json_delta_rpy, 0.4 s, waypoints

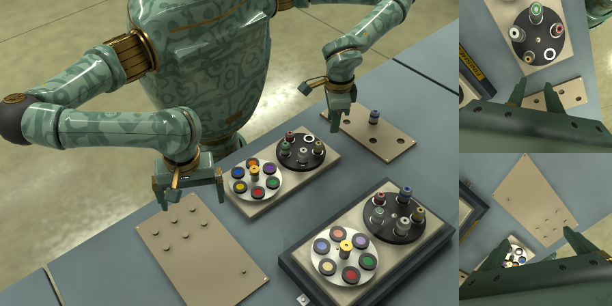R 431 -299 1042, 0 0 -100, -49 -87 0, 108. L 407 142 973, 0 0 -100, -79 61 0, 36. Camera 936 -494 1764, -58 34 -74, 58 81 -8

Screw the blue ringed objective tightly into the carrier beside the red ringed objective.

{"right": {"position": {"x": -0.1, "y": 0.0, "z": 0.1}}, "left": {"position": {"x": 0.4, "y": 164.1, "z": -21.4}, "rotation": {"roll": 0.2, "pitch": -0.2, "yaw": 6.7}, "grip": 0.37}}
